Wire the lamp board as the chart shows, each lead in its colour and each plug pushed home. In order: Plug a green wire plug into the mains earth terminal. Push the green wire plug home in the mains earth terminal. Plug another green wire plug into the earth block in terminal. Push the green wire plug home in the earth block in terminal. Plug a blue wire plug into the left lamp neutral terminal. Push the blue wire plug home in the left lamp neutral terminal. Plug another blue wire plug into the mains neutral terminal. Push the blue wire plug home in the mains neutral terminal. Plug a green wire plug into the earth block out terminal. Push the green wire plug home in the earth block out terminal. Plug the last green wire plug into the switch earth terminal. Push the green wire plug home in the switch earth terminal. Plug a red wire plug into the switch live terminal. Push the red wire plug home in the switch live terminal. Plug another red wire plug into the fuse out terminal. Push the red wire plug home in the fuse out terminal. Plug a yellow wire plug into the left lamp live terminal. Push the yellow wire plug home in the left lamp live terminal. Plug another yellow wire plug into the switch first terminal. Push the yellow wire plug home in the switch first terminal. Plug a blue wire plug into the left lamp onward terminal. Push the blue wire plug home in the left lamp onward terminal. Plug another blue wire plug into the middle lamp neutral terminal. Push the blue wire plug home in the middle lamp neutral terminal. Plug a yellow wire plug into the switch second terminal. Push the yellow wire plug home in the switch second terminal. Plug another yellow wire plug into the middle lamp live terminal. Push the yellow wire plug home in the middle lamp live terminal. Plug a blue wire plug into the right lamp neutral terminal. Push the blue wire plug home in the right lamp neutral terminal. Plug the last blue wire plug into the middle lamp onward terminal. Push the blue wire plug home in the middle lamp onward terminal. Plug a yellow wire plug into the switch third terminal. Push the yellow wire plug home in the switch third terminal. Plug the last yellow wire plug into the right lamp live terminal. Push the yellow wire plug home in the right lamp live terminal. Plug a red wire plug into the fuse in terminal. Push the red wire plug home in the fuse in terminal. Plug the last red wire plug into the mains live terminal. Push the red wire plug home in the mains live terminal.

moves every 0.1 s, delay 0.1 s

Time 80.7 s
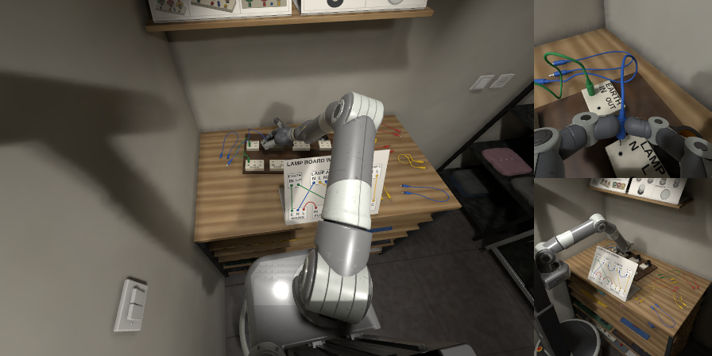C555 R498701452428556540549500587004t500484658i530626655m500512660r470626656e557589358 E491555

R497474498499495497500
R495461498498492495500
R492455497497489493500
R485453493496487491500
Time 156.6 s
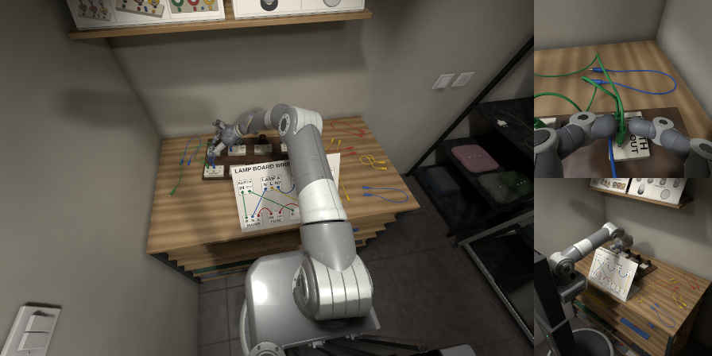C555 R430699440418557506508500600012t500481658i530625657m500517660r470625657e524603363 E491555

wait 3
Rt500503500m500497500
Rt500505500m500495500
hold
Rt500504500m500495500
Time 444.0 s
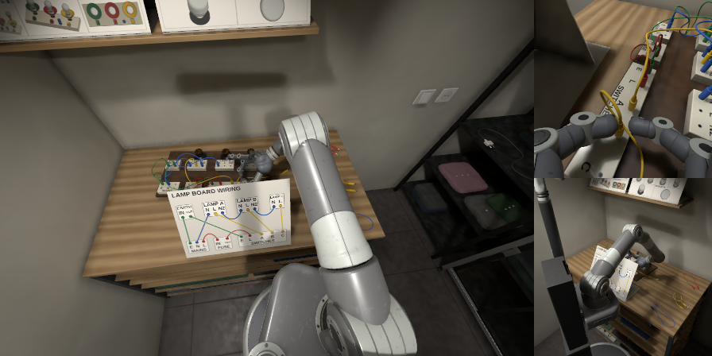C555 R471700387424558469460497592010t500482658i530622660m500516660r470625657e522589339 E516555

R501500498t500505500i500503497m500495500
R500503499t500504500m500495500
R500505500t500501499i500503497m500496498r500499501
R500506500t500506496i500500499m500489494r500495505e497506502
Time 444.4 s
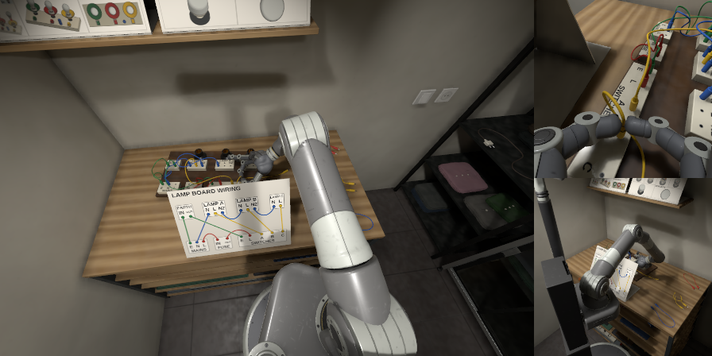C555 R471700387424558469460497592002t500486659i530621661m500512661r470625657e522589340 E516555

R500506499t500511492i500497502m500481488r500493506e497505501
R500506498t500513492i500494505m500479487r500493506e498504501
R501506499i500495504r500492506
R501507501i500496503r500492506
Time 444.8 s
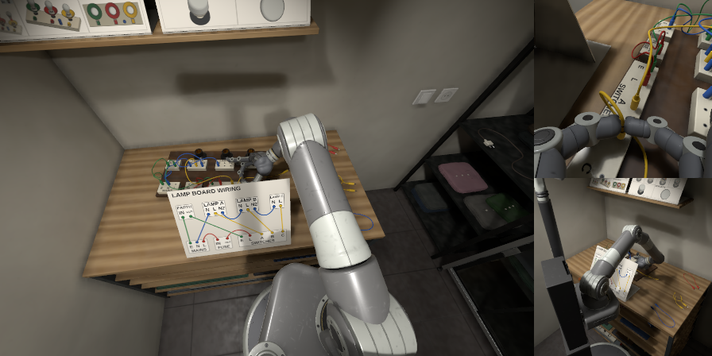C555 R471702387424557469460497592000t500487658i530613667m500510659r470618663e521591340 E516555

R501507501i500497502r500492506
R501507500i500497502r500492505
R501506500i500498501r500492505
Ri500498501r500493504
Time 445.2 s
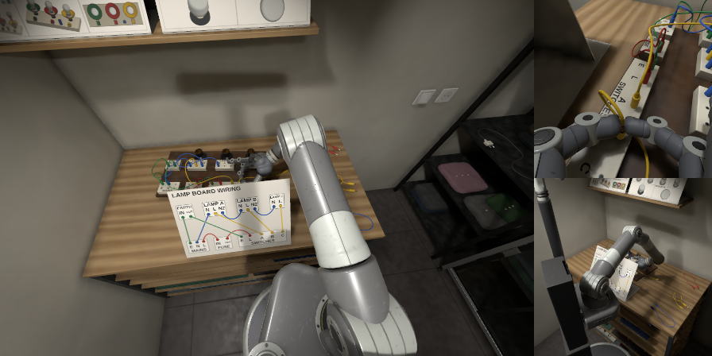C555 R471703387424557469461497592000t500487657i530609670m500510659r470608670e521592340 E516555

Ri500497502r500492504
Ri500495503
Rr500495503
R501502500t500508497i500499500m500486494r500501500
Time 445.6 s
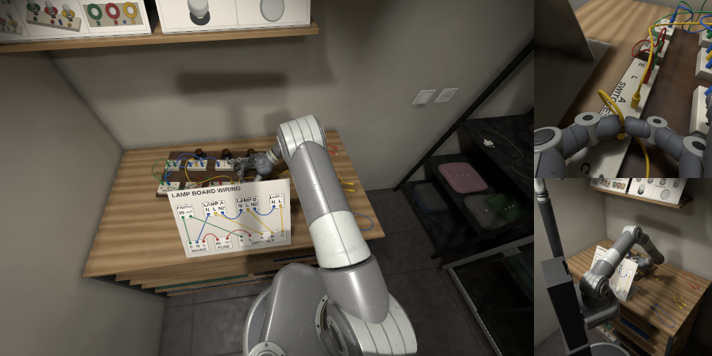C555 R471703387424557469461497592000t500487657i530604672m500510659r470599674e521592340 E516555

R501500500t500490511i500510493m500506509r500512493
R506495502t500469517i500514491m500527515r500517490
R513489505t500465516i500515489m500537515r500516489
R519482508501500499500t500467510i500513490m500534510r500514489
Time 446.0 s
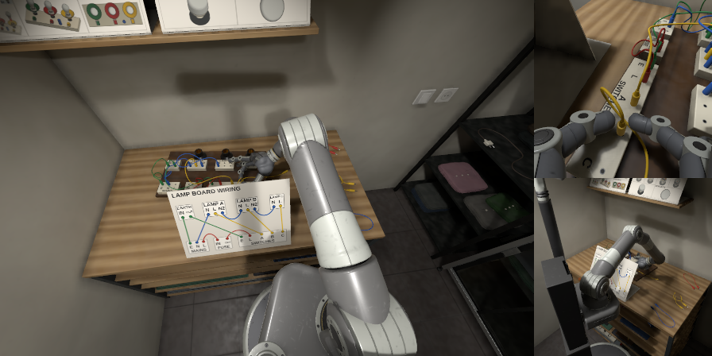C555 R473702387424558469461497592029t500472670i530614666m500524671r470612667e522591340 E516555

R522476509502500496500t500481504m500521505r500511491
R523468509503499491500t500491501m500509502
R524460510503499486500t500497499i500502498e491464481
R520457509504500479500e478462475
